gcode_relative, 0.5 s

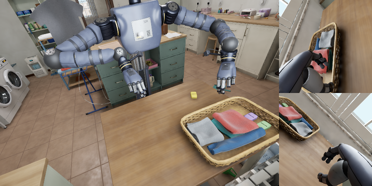R 431 -170 182, 13 2 -99, 98 14 14, 35, tips 15 22 125, 24 72 126, 6 72 125, -10 40 66, -22 39 59. L 549 250 123, 15 13 -98, -57 82 2, 47, tips 15 -16 124, 24 -78 125, 6 -78 125, -10 -40 66, -22 -39 60. Base. Camera 956 -301 584, -78 19 -59, 34 93 -15

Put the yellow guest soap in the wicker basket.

T1 G91 G1 X0.0 Y0.0 Z0.0 A0.0 B0.0 C0.0 S34.4
T2 G91 G1 X-55.7 Y-25.9 Z-10.8 A0.5 B0.5 C-19.8 S49.8
T2 M100 (thumb) -0.1 1.0 0.0
T2 M100 (index) 0.0 -1.0 0.0
T2 M100 (middle) 0.0 -1.3 0.0
